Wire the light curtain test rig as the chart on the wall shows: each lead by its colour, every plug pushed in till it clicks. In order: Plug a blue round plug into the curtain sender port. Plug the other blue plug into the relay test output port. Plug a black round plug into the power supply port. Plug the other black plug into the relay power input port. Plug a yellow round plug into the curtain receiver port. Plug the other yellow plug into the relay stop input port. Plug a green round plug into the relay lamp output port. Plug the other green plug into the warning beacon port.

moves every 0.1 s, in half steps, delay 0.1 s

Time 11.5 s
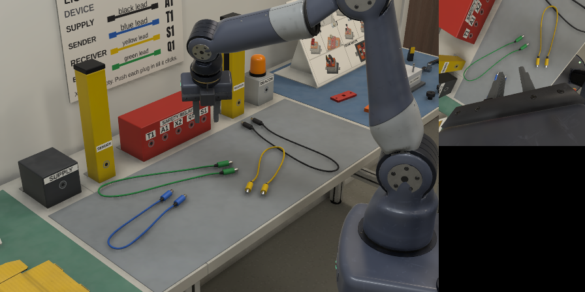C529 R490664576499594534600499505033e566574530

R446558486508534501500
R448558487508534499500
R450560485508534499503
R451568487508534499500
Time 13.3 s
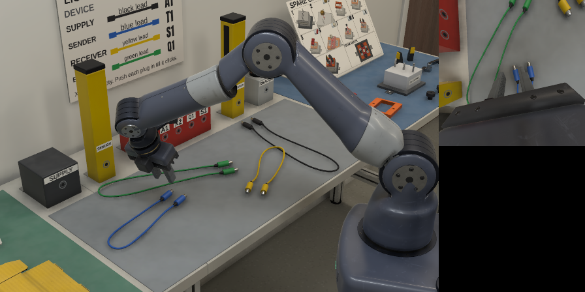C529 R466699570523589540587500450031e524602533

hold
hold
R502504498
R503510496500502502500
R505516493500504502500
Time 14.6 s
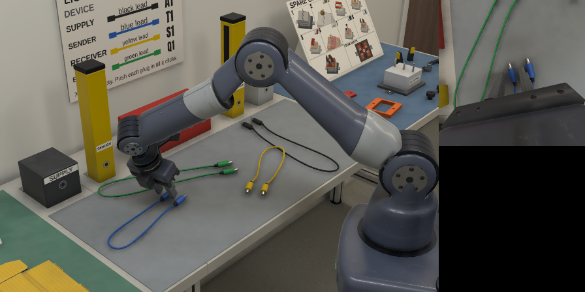C529 R467709569524589539585500448031e521607533

hold
hold
hold
R504500499
R505504497
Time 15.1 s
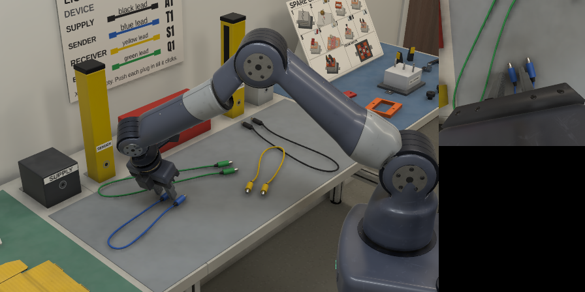C529 R467710568523589539585500448031e520608533

R503504496
R502504498
hold
hold
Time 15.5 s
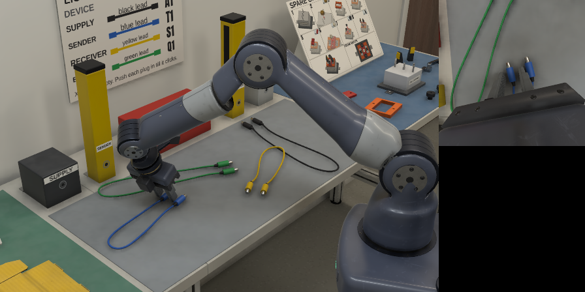C529 R467711568523589539585500448031e520608533

R504500501
R504502501
R502502500
R502498500
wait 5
R500498502500500500496
R497498504500500500469
hold
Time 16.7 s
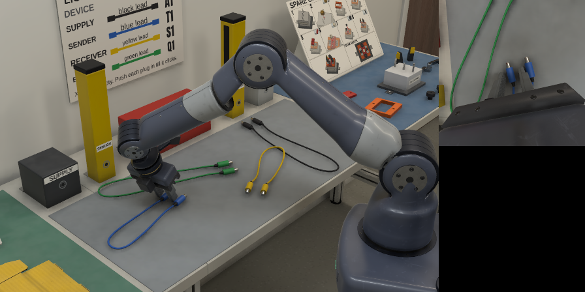C529 R467711568523589539585500448031e520608533

hold
hold
hold
hold
R502486500
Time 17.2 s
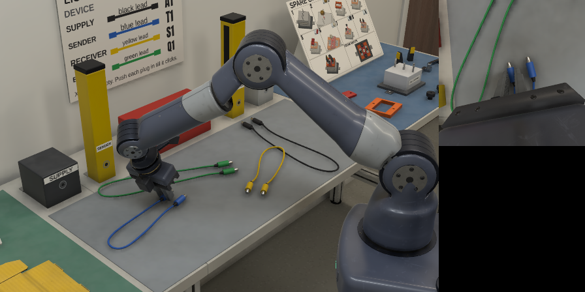C529 R467711568524589539585500448014e520608533

R502474500500498500500
R502460500500494500500
R500452502500488500500
R498460502500480500500
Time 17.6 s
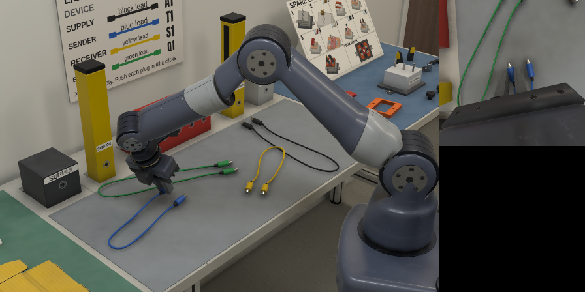C529 R466704568522589540587500451014e522606533

R494476501500474500500
R489484502500470500500
R487486502500468500500
R485490503500468500500
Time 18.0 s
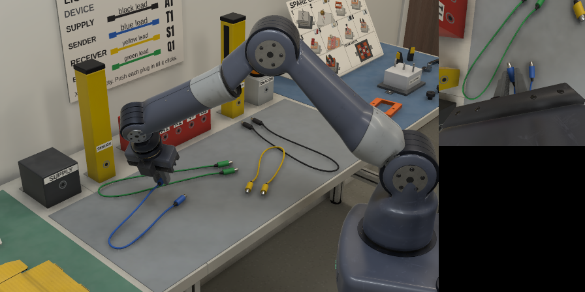C529 R465699569514589543595500469014e525601532

R483492503500468500500
R483494503500468500500
R483492503500468502500
R483492503500470502500
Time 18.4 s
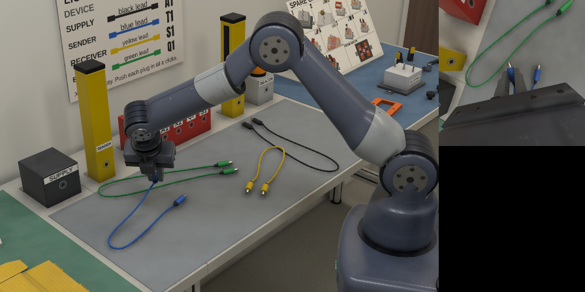C529 R460698569503589545600500493014e527599531

R481494503500470500500
R479496504500468500500
R477496504500468500500
R479496504500468500500
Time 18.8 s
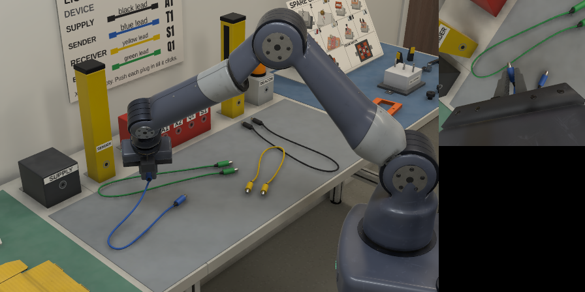C529 R456697570492589545599500517014e529597531

R477496504500468502500
R477496506500470502500
R477496504500470500500
R475498506500468500500
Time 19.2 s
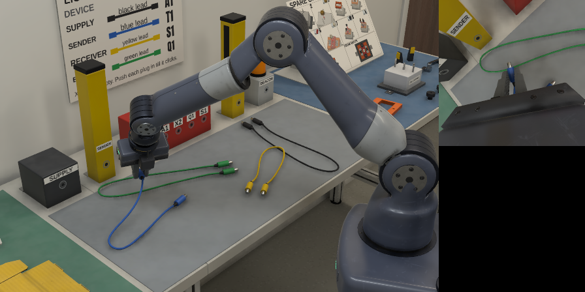C529 R450697571482589542592500539014e529597532

R472500509500468500500
R465504516500468502500
R457510523500470502500
R459512525500474500500
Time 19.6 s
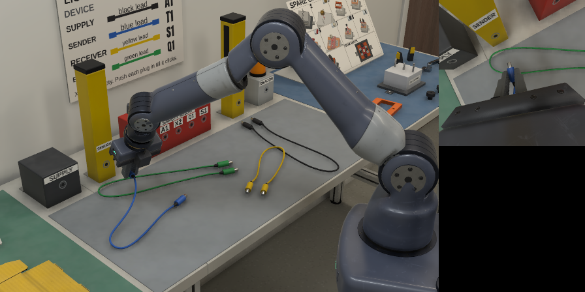C529 R443698573472589536580500560014e528598535

R467512525500478500500
R474508518500482502500
R483506513500488502500
R493504507500494500500
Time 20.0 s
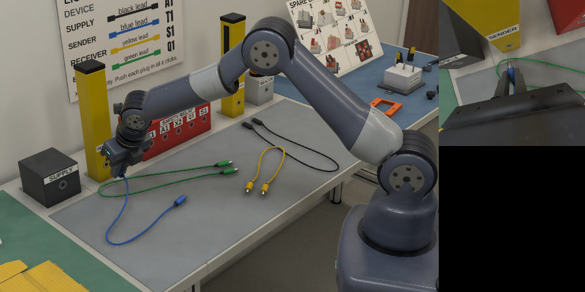C529 R436700578468589532570500571014e525604539

hold
hold
hold
R501500504
R500500510
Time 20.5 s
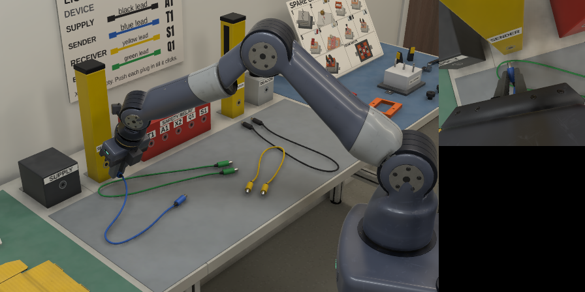C529 R435701578467589531568500573014e524605540

R497502516
R496502520
R494502523
R492502523
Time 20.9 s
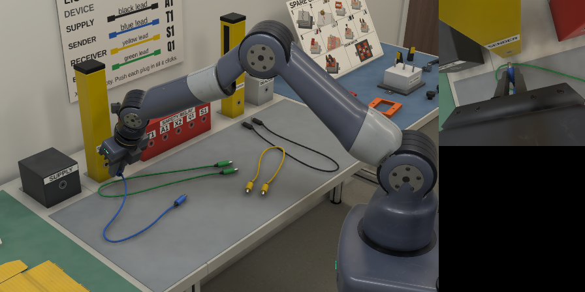C529 R434701581467589531568500573014e523607542

R491500517
R494500511
R497498506
hold
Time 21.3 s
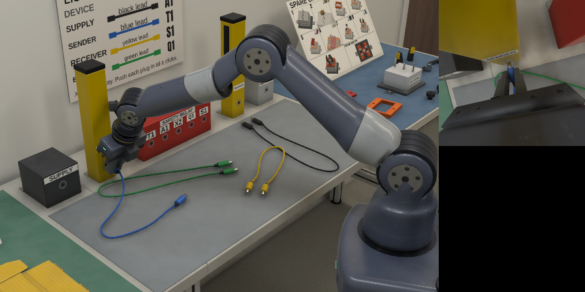C529 R432702585467589531569500573014e522609544

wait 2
R500498502
R497498504
R497498506
R495498507
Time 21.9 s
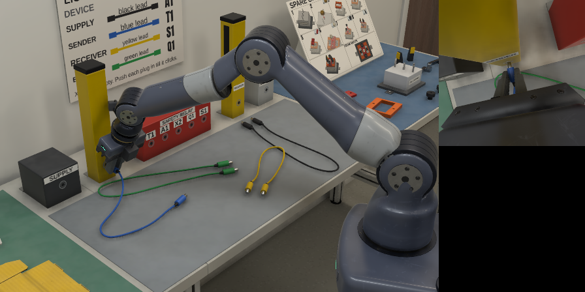C529 R432702586467589531569500573014e522610544

R492498509
R502498500500500500500
R502498500502500502500
hold
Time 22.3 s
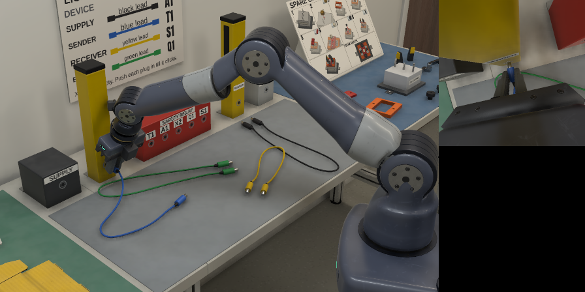C529 R432702586468590530569500573014e522610544

hold
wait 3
R500500502
R499500504
hold
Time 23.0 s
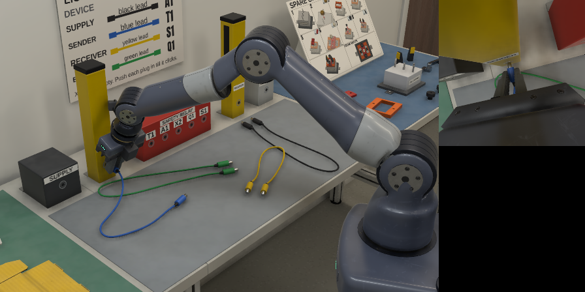C529 R432702586467589531569500573014e522610544

hold
R499500504
hold
R497502504
hold
R499500504
R499498504
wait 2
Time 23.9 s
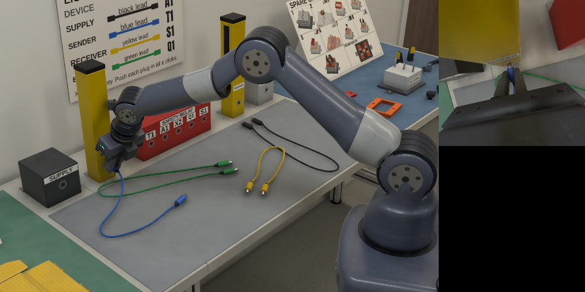C529 R431702586467589531569500573014e522610544

R501500504
R499498504
R499498506
hold
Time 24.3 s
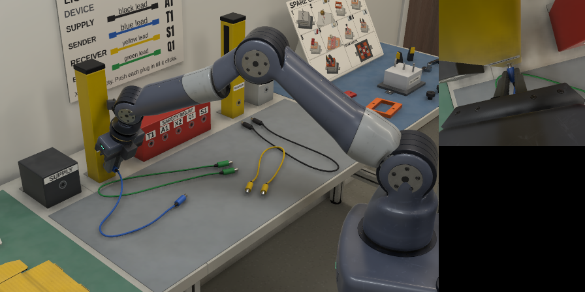C529 R431702586467589531569500573014e521610544

R497498506
R497498506
R497498506
R497498508500498500500
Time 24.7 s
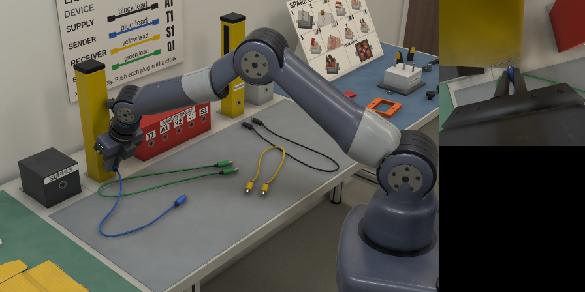C529 R431702587468590531569500573014e521611544

R495498507
R495498507
R495498507
R495498507500500500500
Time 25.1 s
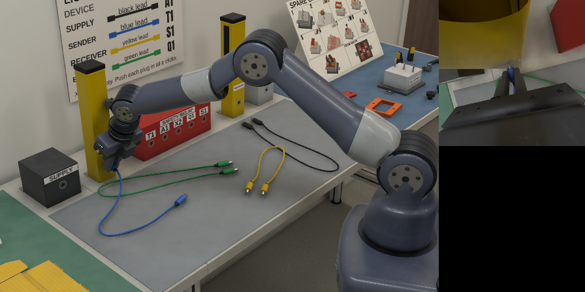C529 R430702587468590530568500573014e521612545

R494498509
R494498509500500500500
R495498507500502500500
R495498507500502500500
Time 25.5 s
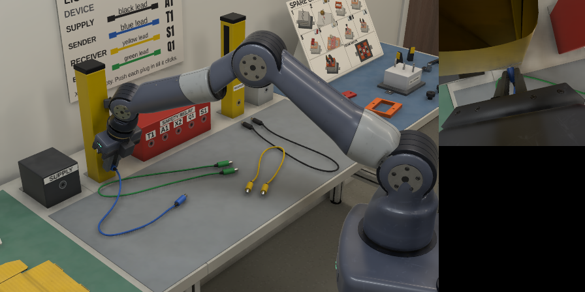C529 R430701587470591529568499573014e520613545

R497498508500500500500
R497500508
R497498508498500500500
R494498509
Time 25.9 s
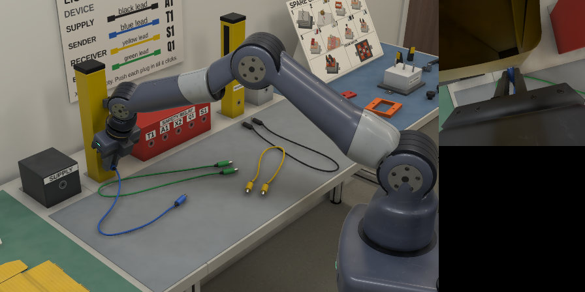C529 R430701588471591528569499573014e520614546

hold
hold
R500500502500500500500
hold
hold
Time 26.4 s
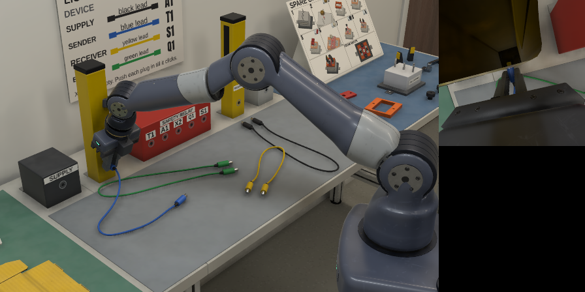C529 R430701588472592527569500573014e519614546

hold
hold
R502500500
R504500499
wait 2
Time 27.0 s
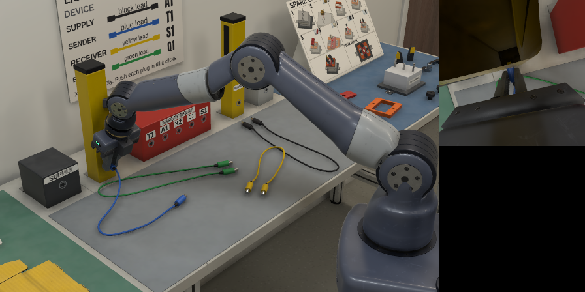C529 R430701588471592528569499573014e520614546

hold
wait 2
R504500499498500500517
hold
R502498500500500500500
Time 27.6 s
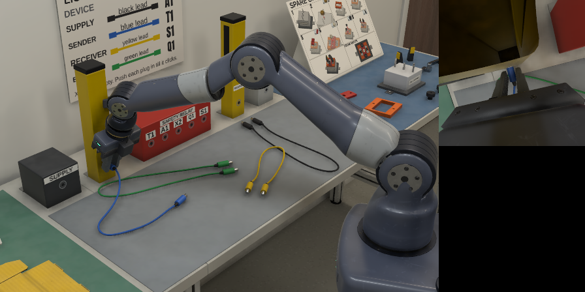C529 R430702587472592527569500573024e520614546

hold
hold
hold
R507484495
R514470488
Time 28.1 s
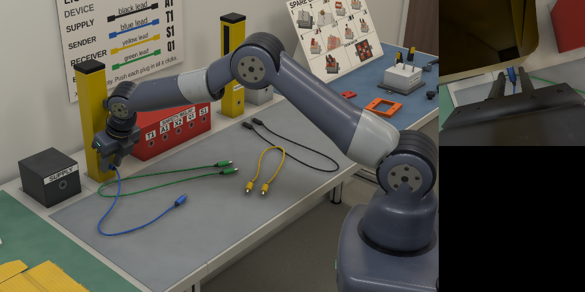C529 R430702587472592527569500573031e520614546

R528464479500502502500
R540468471500506502500
R548478468500518500500
R552490469502530500500
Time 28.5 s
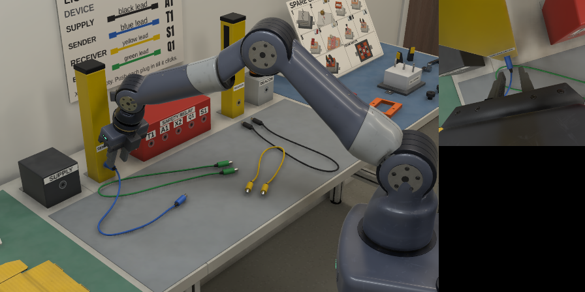C529 R437695582472592528571501570031e525605543

R547498474504534503500
R540498481504534503500
R537498484502534500500
R535498486502536500500
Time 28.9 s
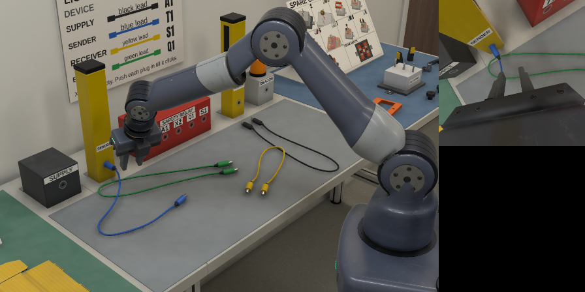C529 R446694577479591537587500550031e529599537

R533496486502536500500
R535498488502534500500
R535500488502534500500
R535500486502536500500
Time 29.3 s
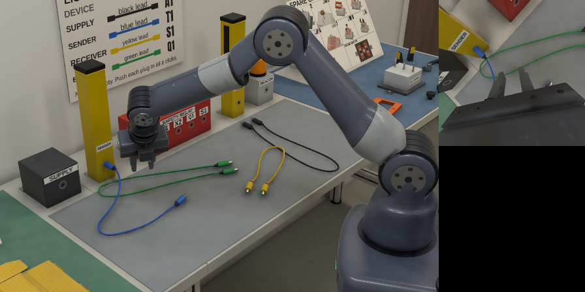C529 R453694574489590542597500525031e530597534

R535498484502536500500
R538500482502534500500
R538502480500534500500
R538506480500536500500
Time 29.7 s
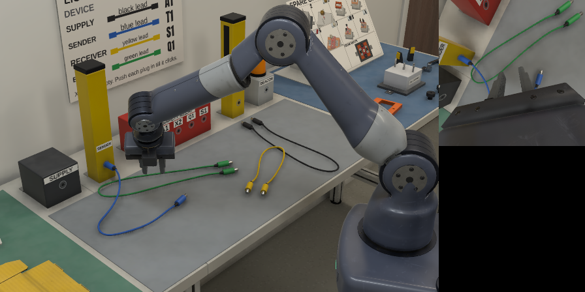C529 R460694571498589545600501502031e530596532

R538512482500536500500
R540518481500534500500
R540522481500534500500
R538524482500534498500
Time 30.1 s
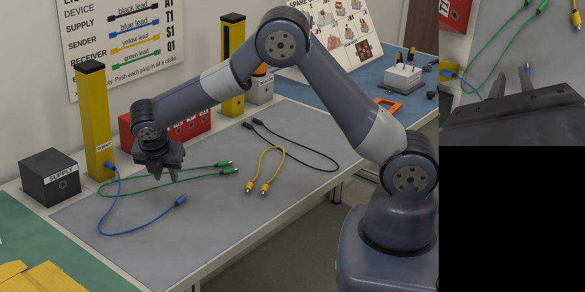C529 R468697567510589544597501476031e530596530

R533524484498530498500
R527520487498524500500
R520516489500520500500
R513510494500514500500
